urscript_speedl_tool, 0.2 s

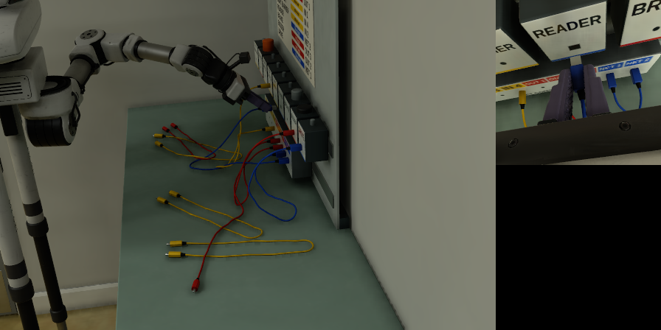R 5 679 1783, 76 64 10, 14 0 -99, 14. Base. Camera 871, -3 43 90, 100 6 0

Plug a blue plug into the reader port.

speedl(in_tool([0.023, 0.003, 0.020, 0.00, 0.00, 0.00]), a=5)
rq_move(255)
set_base([0.000, 0.000, 0.00])
